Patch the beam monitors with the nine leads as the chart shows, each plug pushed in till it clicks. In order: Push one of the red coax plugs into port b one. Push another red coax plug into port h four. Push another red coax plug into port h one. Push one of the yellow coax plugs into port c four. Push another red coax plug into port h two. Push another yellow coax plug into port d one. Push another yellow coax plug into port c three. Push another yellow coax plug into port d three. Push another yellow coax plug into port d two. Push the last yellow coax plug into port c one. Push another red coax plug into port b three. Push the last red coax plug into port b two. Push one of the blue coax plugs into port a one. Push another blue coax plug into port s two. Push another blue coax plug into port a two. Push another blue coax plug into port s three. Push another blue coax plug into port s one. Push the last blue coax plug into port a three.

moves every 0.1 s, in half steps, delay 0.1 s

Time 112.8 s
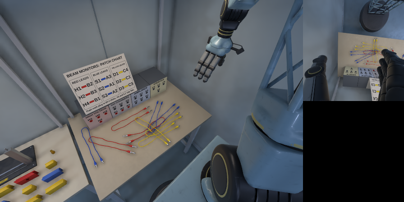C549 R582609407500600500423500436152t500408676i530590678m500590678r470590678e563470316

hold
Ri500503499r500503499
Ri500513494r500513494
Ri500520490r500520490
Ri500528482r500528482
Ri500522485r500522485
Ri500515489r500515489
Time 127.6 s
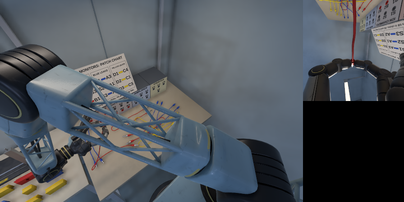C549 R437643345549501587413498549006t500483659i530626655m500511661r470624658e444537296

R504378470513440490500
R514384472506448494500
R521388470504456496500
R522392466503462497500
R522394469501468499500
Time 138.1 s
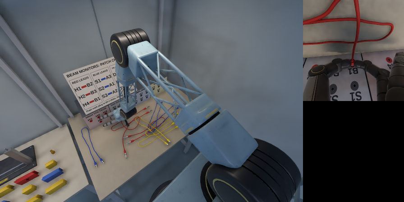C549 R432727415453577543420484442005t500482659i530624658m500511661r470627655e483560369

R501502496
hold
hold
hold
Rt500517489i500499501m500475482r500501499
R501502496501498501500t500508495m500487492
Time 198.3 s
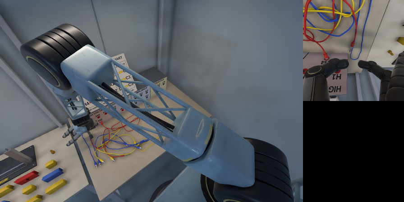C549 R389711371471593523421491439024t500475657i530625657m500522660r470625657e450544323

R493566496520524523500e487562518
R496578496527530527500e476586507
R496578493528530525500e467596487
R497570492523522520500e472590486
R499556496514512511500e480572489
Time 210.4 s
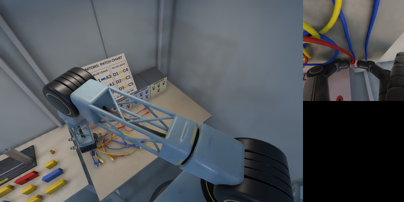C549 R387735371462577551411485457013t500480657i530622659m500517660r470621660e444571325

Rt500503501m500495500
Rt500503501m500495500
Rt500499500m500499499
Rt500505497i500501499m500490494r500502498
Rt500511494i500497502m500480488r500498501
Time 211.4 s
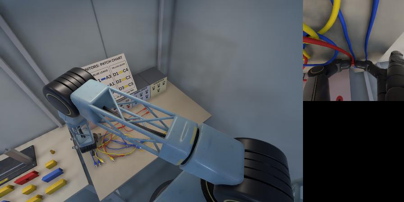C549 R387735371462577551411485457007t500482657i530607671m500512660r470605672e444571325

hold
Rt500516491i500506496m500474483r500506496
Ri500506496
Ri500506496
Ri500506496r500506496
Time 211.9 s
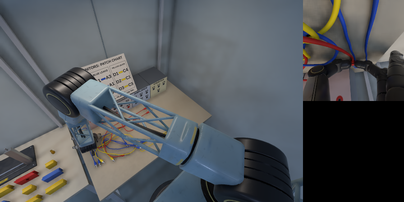C549 R387735371462577551411485457006t500482657i530613667m500512660r470606672e444571325

Ri500505496r500506496
Ri500505496r500506496
Ri500508493r500506496
Ri500508493r500506496
hold
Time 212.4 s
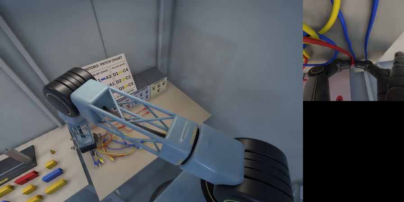C549 R387735371462577551411485457006t500482657i530621660m500512660r470612668e444571325

hold
hold
hold
R500476500
R501444499
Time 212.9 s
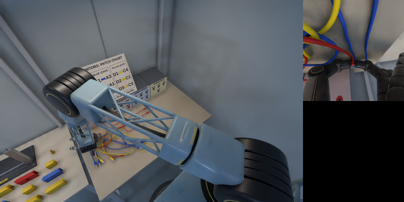C549 R387734370462577551411485457006t500482658i530625656m500512661r470615665e444570324

R507400493506506503500
R518378484511512503500e503396452
R524364476517518503500e502388432
R532364473521520501500
R539364469524524501500
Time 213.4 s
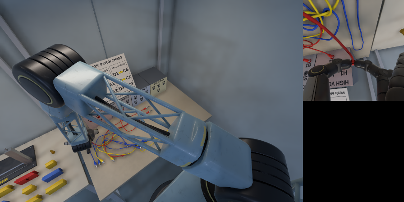C549 R392701366466569564407486465006t500483658i530625656m500512661r470615665e445545313

R546366467527526501500
R554370471531528500500
R562376480533530498500e512434416
R575382487534530497500e517442432
R588388491533532496500
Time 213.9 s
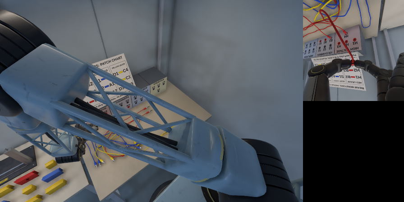C549 R406672361481552583402491483006t500483658i530625656m500512661r470615665e449525292

R598394495531532494500
R602398502531532494500
R609406509530530493500
R613410516528530491500
R615414521524530490500
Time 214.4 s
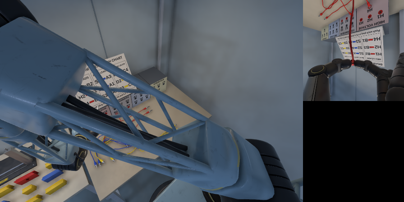C549 R432647362504531595400497505006t500483658i530625656m500512661r470615665e455513283

R616414528520530491500
R615414535514530494500
R615414540508528497500
R612416546504526499500
R609416549501524499500
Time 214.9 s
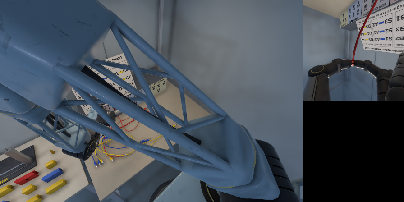C549 R464623372528522593404499529006t500483658i530625656m500512661r470615665e468499286

R609416555501522499500
R611416556501518499500
R613416556501512499500e588434511
R613416553501508499500
R608414548
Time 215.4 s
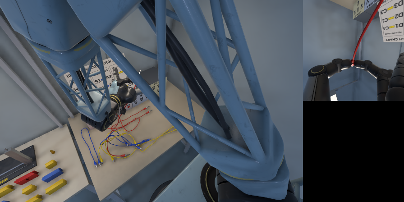C549 R489604384538521590408500539006t500483658i530625656m500512661r470615665e490482291

R601412543
R588406539500502500500
R572402532
R557396525
R545396517
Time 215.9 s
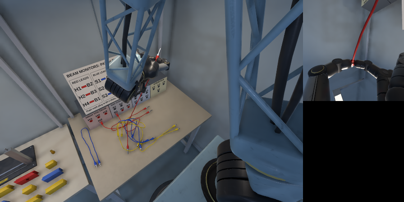C549 R511577394539522589408500540006t500483658i530625656m500512661r470615665e522467287

R534398514
R523406511
R513416510
R506426506
R503438503
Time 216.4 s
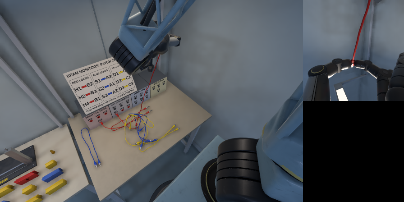C549 R515556396539522589409500540006t500483658i530625656m500512661r470615665e548461278

R501448501
R500460500
R500468500
R501480499
hold
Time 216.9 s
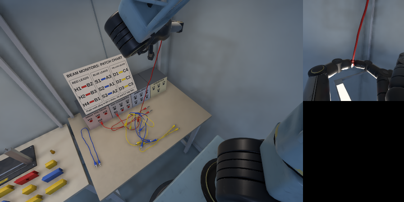C549 R516547396539521589409500540006t500483658i530625656m500512661r470615665e556461275

R500498500
hold
hold
hold
hold
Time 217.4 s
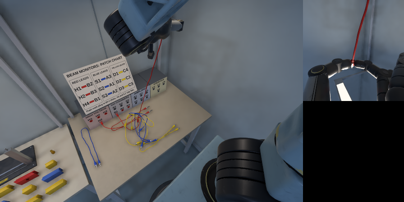C549 R516547396539521589409500540006t500483658i530625656m500512661r470615665e556461275

R487520496499500501500
R470542490497500503500
R448574482494496503500
R432598478492492506500
R418616475486486509500
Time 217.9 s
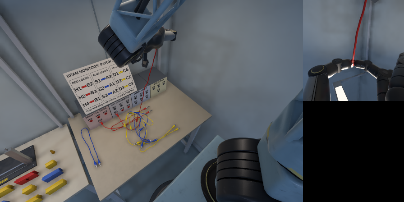C549 R504564392536526590407498537006t500483658i530625656m500512661r470615665e544462279

R411624476484482510500
R408626471482478510500
R408624468480476511500
R409620467477472511500e424522512
R409618469475470511500
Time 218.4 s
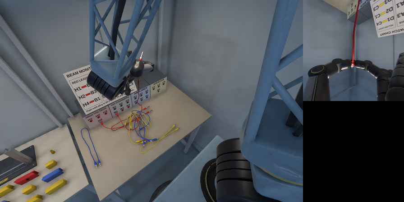C549 R483592386518540590402495521006t500483658i530625656m500512661r470615665e519467285

R408618468473468510500
R408618468473468510500
R406618469475466509500
R405618471473464507500
R404620472473464504500
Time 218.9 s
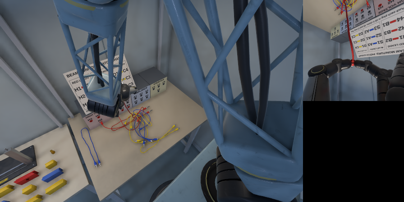C549 R459623378491558581401491496006t500483658i530625656m500512661r470615665e499477292

R407620475473464504500
R402620474476464504500
R401618475477464503500
R399620474479464502500e441576585
R402624474480464500500e444586591
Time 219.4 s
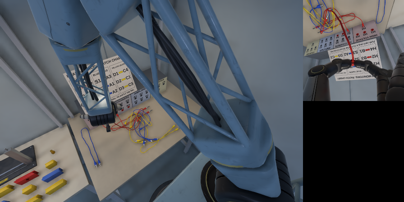C549 R431658370468573560406486467006t500482658i530625656m500512661r470615665e480494307

R412626475486466500500e445596589
R424628478489470500500e447602585
R440626481493474501500e450608579
R455626486496476501500e452614574
R460626497499480501500e458620568
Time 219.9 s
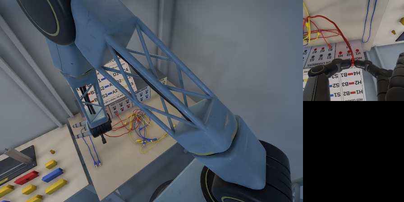C549 R415691365458577547416485449006t500482658i530625656m500512661r470615665e464520325

R455624514500482503500e464624565
R449606534500484503500
R445574555
R452540560500494503500
R463520551
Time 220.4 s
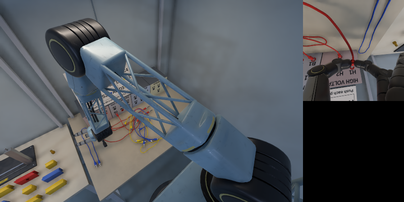C549 R403711374453577543420484441006t500482658i530625656m500512661r470615665e457544336

R478508534
hold
hold
hold
R499498501
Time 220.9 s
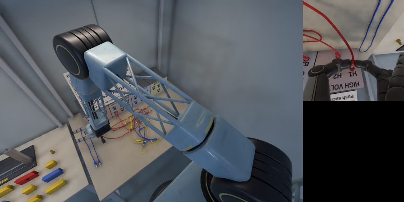C549 R401712377452577543421484441006t500482658i530625656m500512661r470615665e458546338

hold
hold
hold
hold
hold
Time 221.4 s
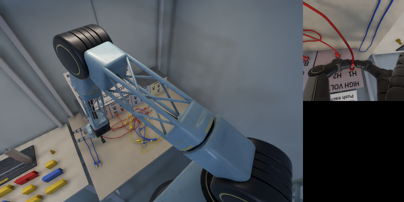C549 R401712377452577543421484441006t500482658i530625656m500512661r470615665e458546338

R499500501
R497500503
R494502506
R493502507
R493504507
R494502506
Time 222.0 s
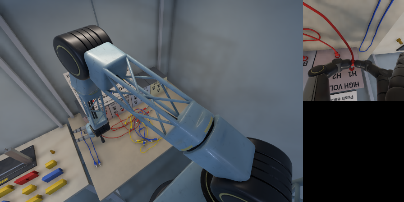C549 R399712378452577543421484441006t500482658i530625656m500512661r470615665e458547338

R494502506
R494500509
R494500509
R494500509
R494500509
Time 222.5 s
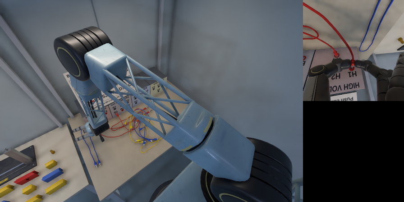C549 R398713380452577543421484441006t500482658i530625656m500512661r470615665e457548338

R494500509
R494498509
R497496509
R496494510
R496494510e506500508
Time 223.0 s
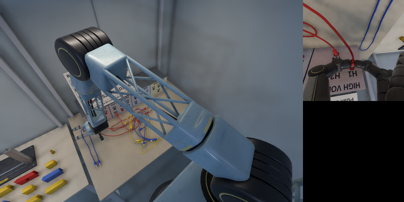C549 R396712383452577543421484441006t500482658i530625656m500512661r470615665e458548339

R496494510e506500508
R497496509
R496498510
R493500510
R494500511
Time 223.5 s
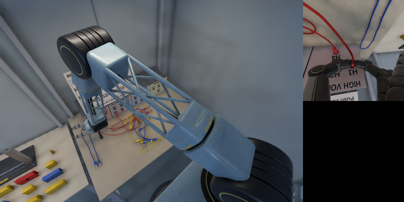C549 R395712385452577543421484441006t500482658i530625656m500512661r470615665e458548340

R494500511
R494498511
R492498514
R490500516
R489500517
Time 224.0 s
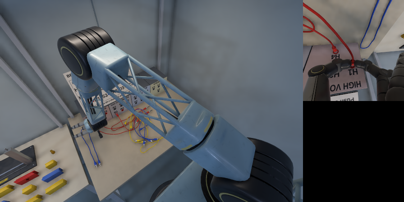C549 R394712386453577543421484441006t500482658i530625656m500512661r470615665e458549340

R489500517
R490498516
R490498516
R489498517
R489498517
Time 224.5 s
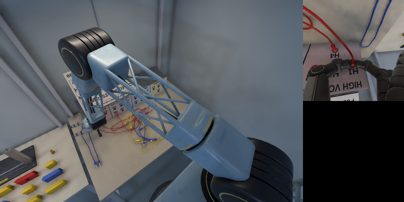C549 R393712388453577543421484441006t500482658i530625656m500512661r470615665e458549340

hold
hold
R499502501500500500500
R500500503
hold
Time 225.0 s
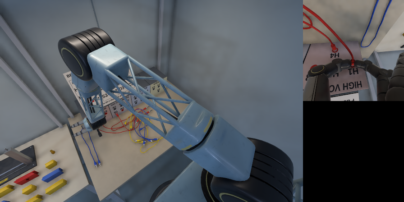C549 R393712388453577543421484441006t500482658i530625656m500512661r470615665e458549340

hold
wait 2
R500500503501500501500t500515491i500501499m500477484r500507494
R501500501t500507496m500489494r500503497
Rt500499500i500499500m500499500r500499501
Ri500499500m500501500
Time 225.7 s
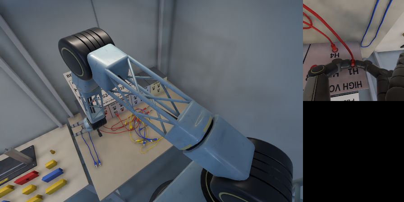C549 R393712388452577543421484441006t500482658i530626656m500512661r470618662e458549340

Rt500499500
R501498499t500498500i500499502m500501500
R513492484t500497500i500498503m500502500
R525480469t500494500i500498502m500507500r500501499
R539452452499500499500t500492500i500501500m500510499r500505496
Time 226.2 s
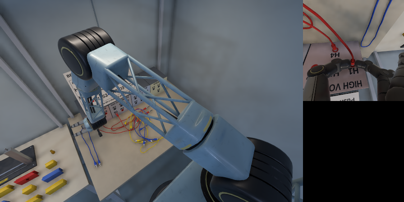C549 R396710385452577543421484441012t500479658i530624658m500515661r470616665e459547339

R551426452497500497500t500495500
R580430473494500492500t500498500r500508493
R610452502489498486500e565422528
R629476526484498482500t500501500r500505496e581440555
R633488536482496479500r500505496e587452560
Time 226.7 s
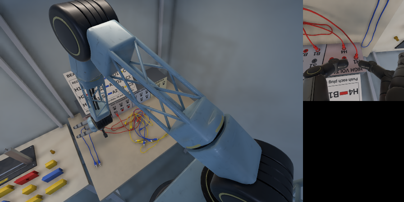C549 R417697381458583537420486441025t500475658i530625657m500523660r470621661e471527341

R635498537479496476500e585462559
R626500538479498476500e579470553
R584500529486500483500e553482535
hold
R503502500
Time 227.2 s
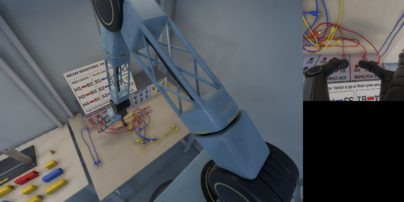C549 R442697387470592526420491441025t500475658i530625656m500523660r470623658e486521352

hold
R501500501499500499500
hold
hold
hold
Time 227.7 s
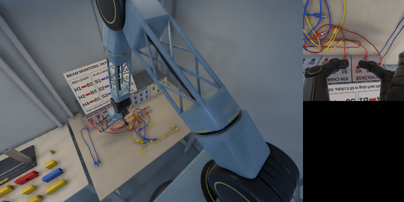C549 R442697387471592525420491441024t500475658i530625656m500523660r470623658e486521352

hold
R552498515491498489500t500498500m500502500
R603496529483498480500t500494500m500505500
R636496542479498476500t500491500m500508500
R637500540479500476500t500489501m500510501
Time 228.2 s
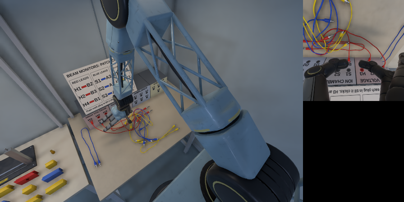C549 R454696391479596518420494441030t500472658i530625656m500526660r470623658e495519357

R633500539479500476500t500488506m500512506
R629496535480500477500t500488512m500511511
R618496532484500482500t500489515m500508513
R599496528489502486500t500489513m500510512
R569498518493502490500t500490507m500511507e527500513
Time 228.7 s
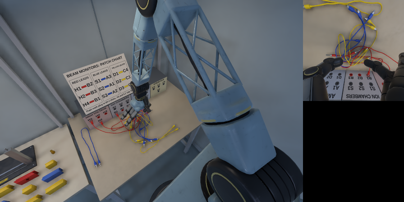C549 R488696400497600502419499441067t500454673i530625656m500544674r470623658e511518366

R547500512t500490503m500512504e516500507
R525500506t500489500m500512501
R510500501499500499500t500489499m500512500
Rt500487500m500512500
Rt500488500m500512500
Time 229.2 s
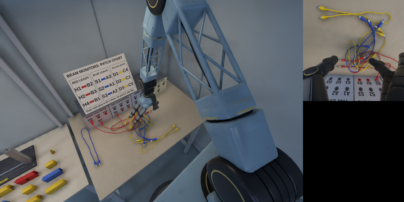C549 R495696401499600500419499441098t500439676i530625656m500560678r470623658e514518367

R500500500t500486500m500512500
Rt500489500m500509500
hold
hold
Rt500499500
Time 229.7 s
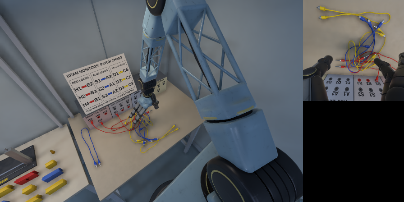C549 R495696401499600500419500441128t500423676i530625656m500574678r470623658e514518367

hold
hold
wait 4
R486508506503502503500t500504500m500497500
R469516511506504508500t500508500m500494500
R442530519510510518500t500511500m500491500
